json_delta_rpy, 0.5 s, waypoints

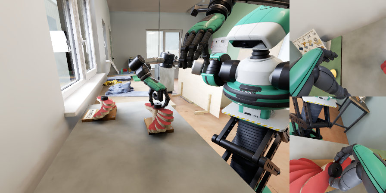R 483 -242 123, 1 0 -100, -54 84 0, 45, tips 15 17 124, 24 77 126, 6 77 125, -10 40 66, -21 39 60. L 524 -10 332, 0 0 -100, -100 0 0, 96, tips 15 12 123, 21 -106 124, 4 -106 125, -13 -107 122, -28 -104 102. Base. Camera 897 276 362, -52 -80 -29, -84 55 -2

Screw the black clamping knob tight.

{"right": {"position": {"x": -0.5, "y": -1.5, "z": 1.1}, "rotation": {"roll": 0.6, "pitch": 0.6, "yaw": 47.5}, "thumb": {"thumb_x": -0.1, "thumb_y": 0.1, "thumb_z": 0.0}, "middle": {"middle_x": 0.0, "middle_y": 0.1, "middle_z": 0.0}, "ring": {"ring_x": 0.0, "ring_y": 0.0, "ring_z": 0.1}, "little": {"little_x": 0.5, "little_y": -0.7, "little_z": -0.6}}, "left": {"position": {"x": -0.3, "y": 0.0, "z": 0.4}, "rotation": {"roll": -0.1, "pitch": 0.0, "yaw": 0.0}}, "base": {"forward": 0.0, "left": 0.1, "turn_left": 0.0}}
